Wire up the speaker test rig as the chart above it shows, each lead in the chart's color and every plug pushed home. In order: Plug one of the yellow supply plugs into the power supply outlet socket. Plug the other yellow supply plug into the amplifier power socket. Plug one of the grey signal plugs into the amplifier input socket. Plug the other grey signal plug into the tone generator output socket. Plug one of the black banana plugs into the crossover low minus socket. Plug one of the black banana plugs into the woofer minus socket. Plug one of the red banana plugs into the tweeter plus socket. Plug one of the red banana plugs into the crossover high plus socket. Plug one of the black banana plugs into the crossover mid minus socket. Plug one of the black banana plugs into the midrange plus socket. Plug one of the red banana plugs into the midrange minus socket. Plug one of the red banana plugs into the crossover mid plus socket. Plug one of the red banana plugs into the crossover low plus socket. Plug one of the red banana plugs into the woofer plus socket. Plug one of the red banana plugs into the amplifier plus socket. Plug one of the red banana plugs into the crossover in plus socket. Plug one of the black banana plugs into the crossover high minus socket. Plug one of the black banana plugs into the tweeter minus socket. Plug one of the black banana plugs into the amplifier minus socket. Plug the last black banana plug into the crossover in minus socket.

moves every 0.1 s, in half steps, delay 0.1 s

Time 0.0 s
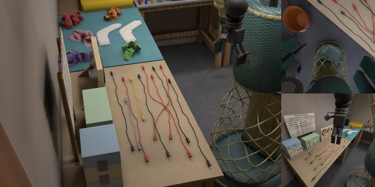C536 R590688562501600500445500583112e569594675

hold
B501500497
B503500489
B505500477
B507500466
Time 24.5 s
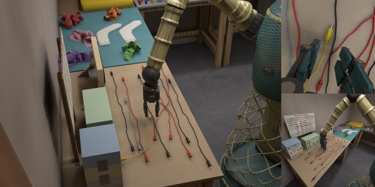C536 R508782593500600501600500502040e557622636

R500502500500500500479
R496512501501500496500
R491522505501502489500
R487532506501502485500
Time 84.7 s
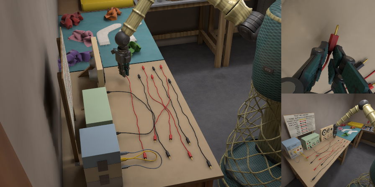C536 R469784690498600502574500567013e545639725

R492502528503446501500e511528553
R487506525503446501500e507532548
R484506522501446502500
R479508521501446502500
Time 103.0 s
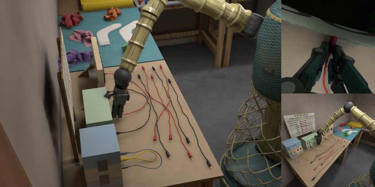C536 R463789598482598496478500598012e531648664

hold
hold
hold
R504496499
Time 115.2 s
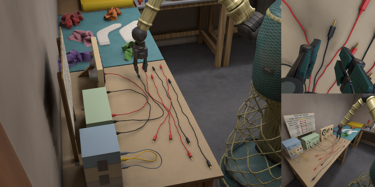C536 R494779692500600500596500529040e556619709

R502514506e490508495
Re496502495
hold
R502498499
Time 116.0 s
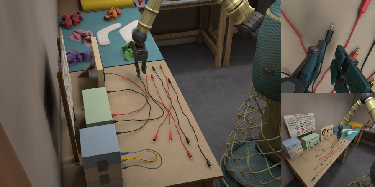C536 R494784694500600501596500528022e553621709

R494538500
R497538499500502500500
R499534498
R501524497
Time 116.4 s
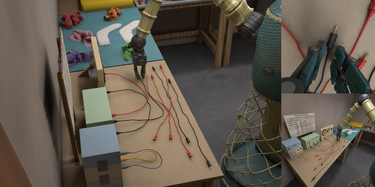C536 R493792693500600500597500526022e548627708

R500514500
R502508499
R502502499
R502502499500500500490
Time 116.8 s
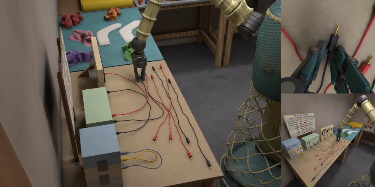C536 R493795693500600500597500526022e545630707

R502502499500500500490
R502502499500500500481
hold
hold
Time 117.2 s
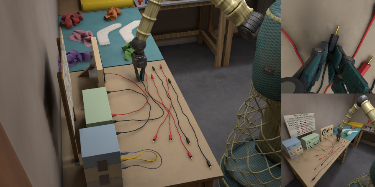C536 R493795693500600500597500526013e545630707

hold
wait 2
R499488498
R499474498500498500500
R497462497500488500500
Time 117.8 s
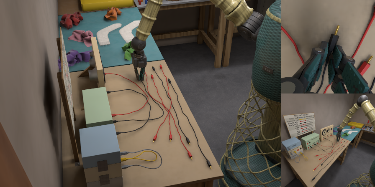C536 R492794693500600500596500526013e546629707

R492458494502478499500e520482517
R484458488503466501500e519486519
R476460485503456501500e516490522
R469468481504450501500e507500521
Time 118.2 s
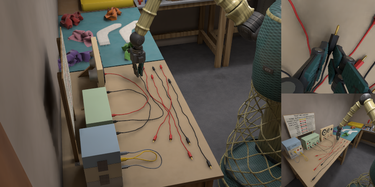C536 R490785692499600501589500546013e550625711

R465478476503448501500
R462490474503446503500
R465498476503446503500
R465504476503448503500
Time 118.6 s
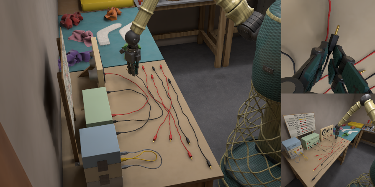C536 R482781687497600503564500577013e550627715

R465508476501448502500e483534526
R464512478501446502500e483540533
R464514480501446504500e483542531
R462514479499446504500e482544529
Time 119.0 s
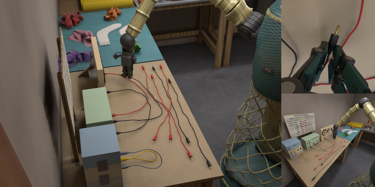C536 R474784682495600502528499596013e546634720

R459516477499448503500e479550526
R458516480500452500500e478552522
R459516484500458500500e480548517
R464510486499470503500e484536509
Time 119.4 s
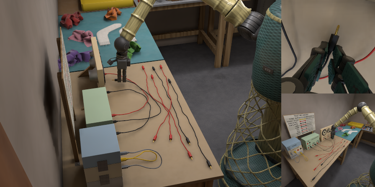C536 R465787677494600500490500600013e542645725

R472504490499484503500e487526504
R477500493500494500500e489518497
R479500492500498500500e489514493
R486500494e494508494
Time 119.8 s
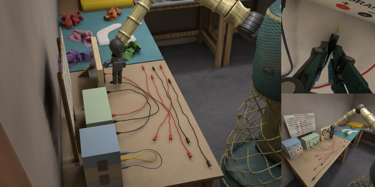C536 R458789675494600499479500598013e539651726

Re499500498
hold
hold
hold
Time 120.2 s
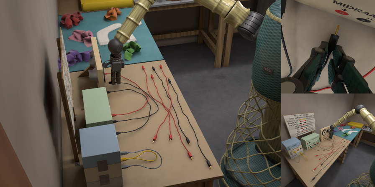C536 R457789675493600498479500598013e538652725

R492500496501498502500
R486502494501496502500
R483500493
R484500495500498500500
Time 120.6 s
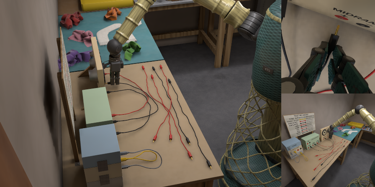C536 R455789674493600499477500597013e537653724

R484498497
R486498496501500502500
R491496497499500509500
R495494497497500516500
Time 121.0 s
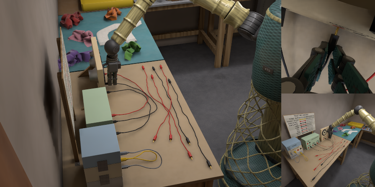C536 R451789674492600499477499597013e535655722

R497494499495500518500e513482508
R496492495495500518500
R496494495498500513500
R497494497
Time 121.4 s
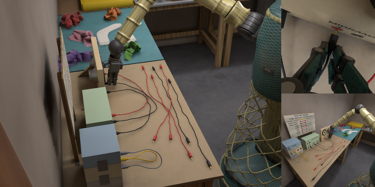C536 R451789673481598496477500597013e537652723

hold
hold
R495494497499498503500
R491494497497498505500
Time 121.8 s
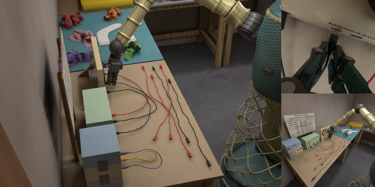C536 R451789673480598496477499597013e538651722

R488496495498500507500
R484496495499500509500
R481496493499500509500
R479496492
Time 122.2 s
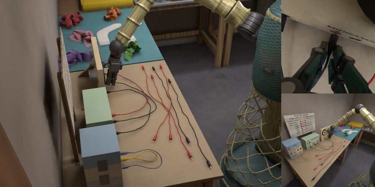C536 R449789673478597495476499597013e537651722

R479496492498500507500
hold
hold
R494496496
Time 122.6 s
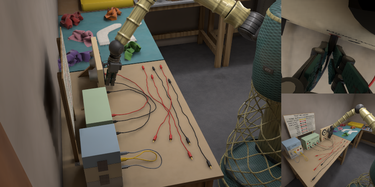C536 R448789673476597495477500597013e537651721

R499498496501498502512
R501498497
hold
R503500503500500500500
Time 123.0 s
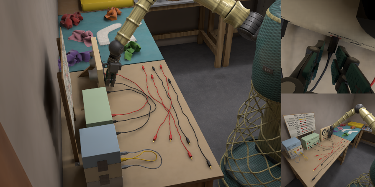C536 R448789672476597495476499597025e537650721

R503496503
R507488502e507494510
R516480503500502500515e512484513
R530470509501506497500e520470510
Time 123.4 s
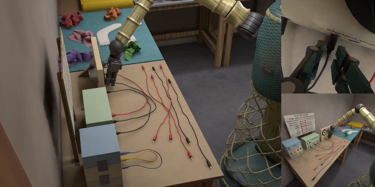C536 R449788673476597495477499597025e538650722

R543464516501512496500e526460510
R560466525501524489500e531458511
R574470535502536480500e533456512
R585474542500546475500e534460514
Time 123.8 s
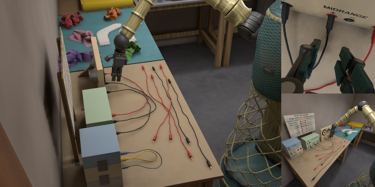C536 R460781678481598498490500600040e543642724

R588476545498552475500e535462518
R589480547498556480500e537462518
R584484545498556486500e539458511
R579488542499556492500e539452498
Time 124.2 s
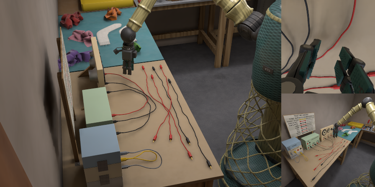C536 R478777688496600500529501596040e552633728

R575490543501554496500
R575490543501556497500
R575490543499556498500
R575492543500556500500e539454483
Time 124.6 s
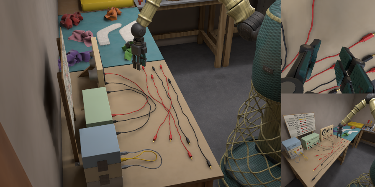C536 R494774697499600501565500576040e560622726

R578496547500556500500
R583498549499556498500
R585500550501554497500
R583506551502550499500e527472485
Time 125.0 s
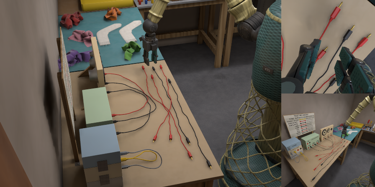C536 R511774708499600500591500542040e569612722

R580512548500542500500e519482494
R565522538499532498500e504494494
R544528526501522497500e490506495
R523532514e480514496
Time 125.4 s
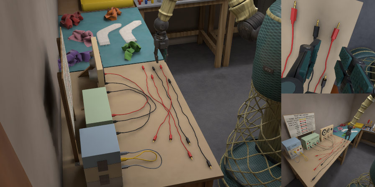C536 R527777717500600501599500514040e573608720

R511528507
R507516502500500500500
hold
hold
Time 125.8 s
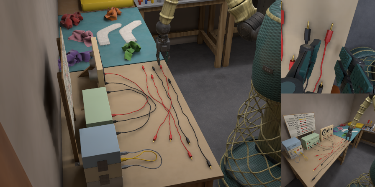C536 R529782718500600501599500512040e569611720

hold
hold
hold
R500500500
R498500501
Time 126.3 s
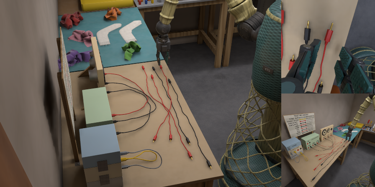C536 R529782718500600501599500512040e569611720

hold
hold
hold
R499510498500500500482
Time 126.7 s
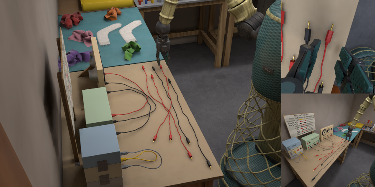C536 R529782719500600501599500512040e569611720

R496524499500502500500
R492534501
R492538501
R496536499
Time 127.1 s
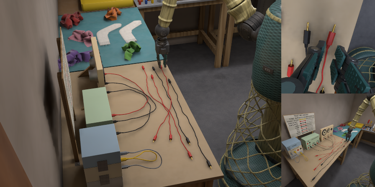C536 R527788719501600501599499511022e564614719

R502532499
R502524499
R502516499
R501508497
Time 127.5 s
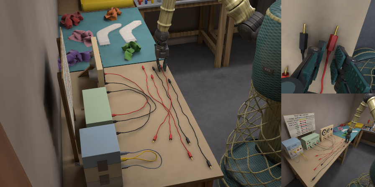C536 R527795719500600501599499511022e558620718

hold
R501502497500502500500
R499502498500502500490
R499502498500500500490
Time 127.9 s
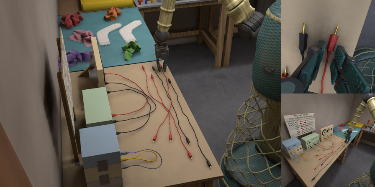C536 R527795719500600501599500510022e558620718

R502502499500500500481
R502502499
hold
hold
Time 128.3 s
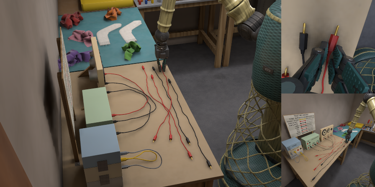C536 R527795719500600501599500510013e557621718

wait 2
R499486498
R497470497502498499500
R489452493502490499500e534466500
R479438488503480501500e544462505
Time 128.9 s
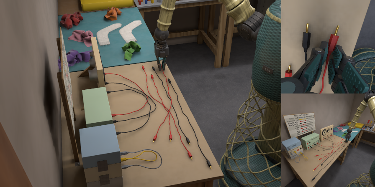C536 R526791718500600501599500512013e559618718

R460436479504466501500e538466500
R442440470506456500500e526476496
R430456464506450500500
R425472461505448503500
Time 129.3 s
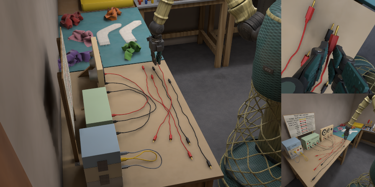C536 R516778713499600504592499539013e567611718

R428486464503448503500
R427494462501446504500e483528526
R430500464501446502500e478536536
R432506465501446502500e474542538
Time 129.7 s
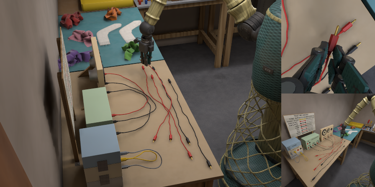C536 R500775705495600505569499572013e565614720

R432510465500448500500
R432514463500446500500
R432516463499446503500
R430522464499446503500e463566535
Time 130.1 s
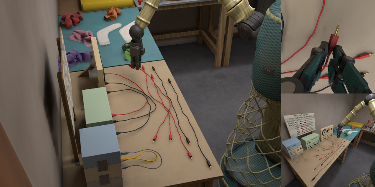C536 R485778697494600503534499594013e558625728

R427526462500448500500e458576532
R425530463500450500500
R428530466499456503500
R434528471499464503500
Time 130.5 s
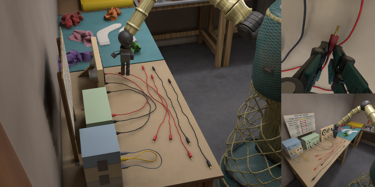C536 R469784689494600500496499600013e549641733

R447520477499476503500e468554500
R458512482499484503500
R469506487
R479502492500498500500
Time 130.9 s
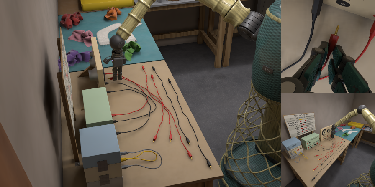C536 R457788685493600498479500598013e542652733

R490500495
hold
hold
hold
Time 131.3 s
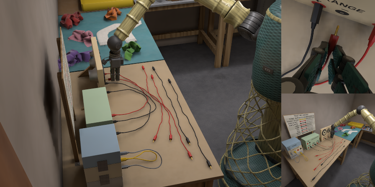C536 R455789684493600499479500598013e540654732

hold
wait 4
R492498496500498500500
R484500495
R479500494500498500500
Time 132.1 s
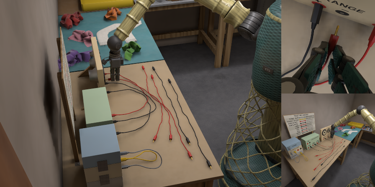C536 R454788684493600498478500598013e539655731

R481500493
R484498497
R486496496501500504500
R492496496499500509500
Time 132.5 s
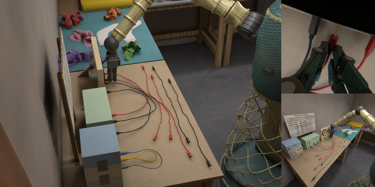C536 R450789683493600498478500597013e537657729

R495494497497500516500e511490513
R496494499496500520500
R497492497496500520500
R496492495496500514500
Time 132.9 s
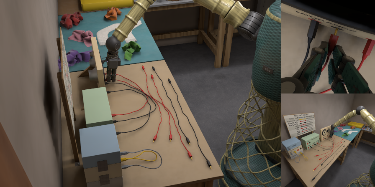C536 R449789683485599497478500597013e539655730

R497492497
hold
hold
R492494496499500504500
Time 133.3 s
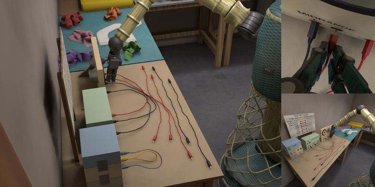C536 R449789683480598496478500597013e540654731

R486496496500500506500
R484496495499500509500
R486494494
R481494493498500507500
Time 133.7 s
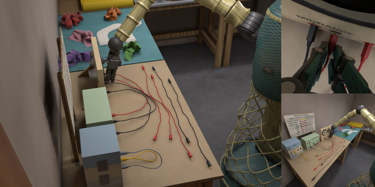C536 R447789682478597495478500597013e539654730

R479494494499500509500
R484494495
R486494494
hold
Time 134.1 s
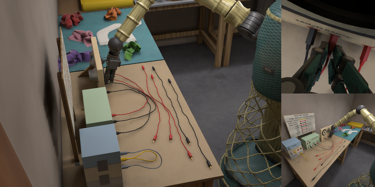C536 R446789682476597495478500597013e539654729

R486494494
hold
R492494496499500503500
R499496496501500502512
R501496497501500502500
